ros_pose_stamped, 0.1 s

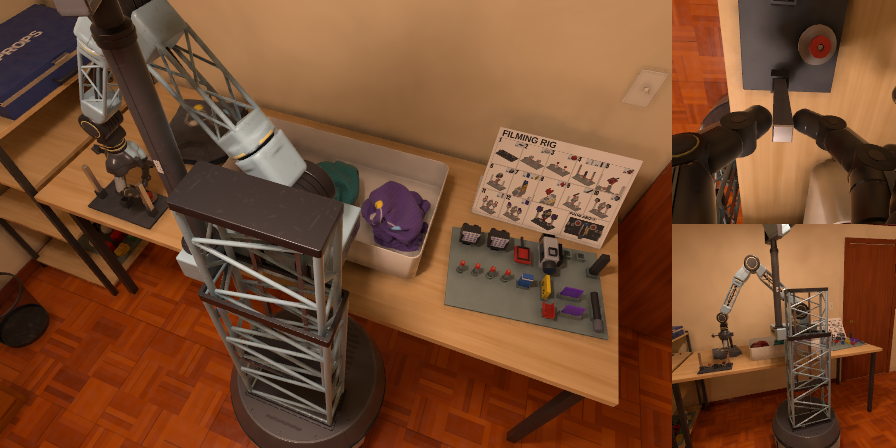R 148 609 150, 4 1 -100, 100 -2 4, 17, tips 0 -23 175, 30 97 175, 0 18 177, -30 105 172. Base. Camera -507 -310 1181, 57 22 -79, 36 -93 0
pose: {position: {x: 0.1477, y: 0.6090, z: 0.1496}, orientation: {x: 0.713, y: 0.701, z: 0.016, w: 0.011}}
gripper: {position: 0.0169}
thumb: {thumb_x: 0.0000, thumb_y: -0.0226, thumb_z: 0.1748}
index: {index_x: 0.0303, index_y: 0.0974, index_z: 0.1747}
middle: {middle_x: 0.0000, middle_y: 0.0176, middle_z: 0.1772}
ring: {ring_x: -0.0303, ring_y: 0.1048, ring_z: 0.1724}
base: {forward: 0.0000, left: 0.0000, turn_left: 0.000}

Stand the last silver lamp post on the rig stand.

gripper: {position: 0.0381}
thumb: {thumb_x: 0.0000, thumb_y: -0.0328, thumb_z: 0.1753}
index: {index_x: 0.0303, index_y: 0.1141, index_z: 0.1651}
middle: {middle_x: 0.0000, middle_y: 0.0285, middle_z: 0.1777}
ring: {ring_x: -0.0303, ring_y: 0.1165, ring_z: 0.1640}
base: {forward: 0.0000, left: 0.0001, turn_left: 0.000}
